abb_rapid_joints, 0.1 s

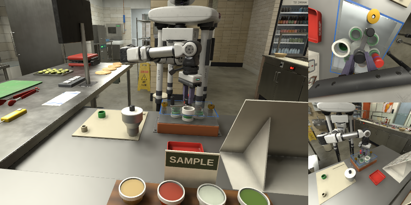R joints 33 94 -79 114 -82 99 -55, 644 180 128, 0 0 -100, -68 -73 0, 31. Torso joints 639. Base. Camera 1449 338 418, -87 -35 -36, -38 93 1
MoveAbsJ [33.0,94.1,-79.0,113.9,-81.7,98.5,-55.4], vmax, fine, tool0;
g_MoveTo 31.1;
Set_torso [639.5];
Set_base [0.0,0.0,0.0];

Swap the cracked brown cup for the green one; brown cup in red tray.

MoveAbsJ [33.2,95.0,-79.5,113.9,-81.2,97.7,-86.0], vmax, fine, tool0;
g_MoveTo 21.4;
